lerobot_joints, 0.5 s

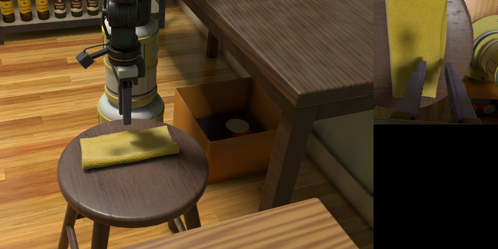R joints 62 63 30 90 -2 -3 -103, 168 -319 537, 0 0 -100, -68 73 0, 28. Camera 590 -1029 1137, -29 74 -60, 91 41 7
{"j1.pos": 62.4, "j2.pos": 62.7, "j3.pos": 30.0, "j4.pos": 90.3, "j5.pos": -2.3, "j6.pos": -2.9, "j7.pos": -103.3, "grip.pos": 36}

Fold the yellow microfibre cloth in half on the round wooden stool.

{"j1.pos": 62.4, "j2.pos": 45.6, "j3.pos": 34.3, "j4.pos": 97.3, "j5.pos": 1.7, "j6.pos": 3.0, "j7.pos": -107.3, "grip.pos": 36}
